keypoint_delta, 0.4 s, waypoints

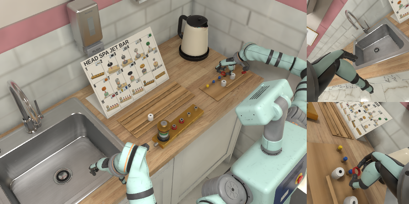R 355 1064 1192, -8 100 2, -94 -8 34, 12, tips 14 20 90, 15 54 91, 5 37 59. L -147 846 470, -1 100 0, 93 1 -38, 81, tips 13 10 103, 18 -89 104, 3 -90 105. Base. Camera 1118, -1 73 68, 100 1 0

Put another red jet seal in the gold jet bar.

R414470377476499503482495488t500501500i500498499m500500500 L500500500500500500500500500 B500500500
